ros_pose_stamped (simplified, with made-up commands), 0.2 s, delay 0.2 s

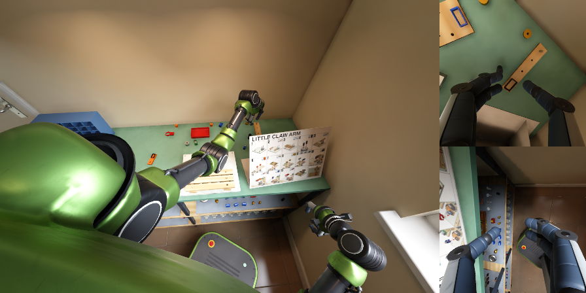R 400 -242 904, 26 -1 -97, -75 -63 -19, 41, tips 0 -30 145, 12 28 147, -12 29 147. L 810 164 951, 17 -1 -99, 88 -45 16, 34, tips 0 26 145, 12 -25 146, -12 -25 146. Base. Camera 100 35 1577, 54 28 -79, 46 -89 0
right_pose: {position: {x: 0.4001, y: -0.2420, z: 0.9038}, orientation: {x: -0.894, y: 0.428, z: -0.121, w: 0.050}}
right_gripper: {position: 0.0414}
right_thumb: {thumb_x: 0.0000, thumb_y: -0.0299, thumb_z: 0.1451}
right_index: {index_x: 0.0115, index_y: 0.0285, index_z: 0.1466}
right_middle: {middle_x: -0.0115, middle_y: 0.0288, middle_z: 0.1469}
left_pose: {position: {x: 0.8096, y: 0.1644, z: 0.9507}, orientation: {x: 0.848, y: 0.523, z: 0.070, w: 0.051}}
left_gripper: {position: 0.0336}
left_thumb: {thumb_x: 0.0000, thumb_y: 0.0258, thumb_z: 0.1454}
left_index: {index_x: 0.0115, index_y: -0.0248, index_z: 0.1463}
left_middle: {middle_x: -0.0115, middle_y: -0.0248, middle_z: 0.1463}
base: {forward: 0.0000, left: 0.0000, turn_left: 0.000}

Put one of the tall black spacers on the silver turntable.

right_pose: {position: {x: 0.4003, y: -0.2419, z: 0.9037}, orientation: {x: -0.895, y: 0.428, z: -0.120, w: 0.050}}
right_gripper: {position: 0.0417}
right_thumb: {thumb_x: 0.0000, thumb_y: -0.0292, thumb_z: 0.1451}
right_index: {index_x: 0.0115, index_y: 0.0286, index_z: 0.1465}
right_middle: {middle_x: -0.0115, middle_y: 0.0295, middle_z: 0.1468}
left_pose: {position: {x: 0.7887, y: 0.1639, z: 0.8938}, orientation: {x: 0.857, y: 0.516, z: 0.002, w: -0.001}}
left_gripper: {position: 0.0342}
left_thumb: {thumb_x: 0.0000, thumb_y: 0.0266, thumb_z: 0.1455}
left_index: {index_x: 0.0115, index_y: -0.0254, index_z: 0.1466}
left_middle: {middle_x: -0.0115, middle_y: -0.0254, middle_z: 0.1466}
base: {forward: -0.0001, left: 0.0001, turn_left: 0.000}
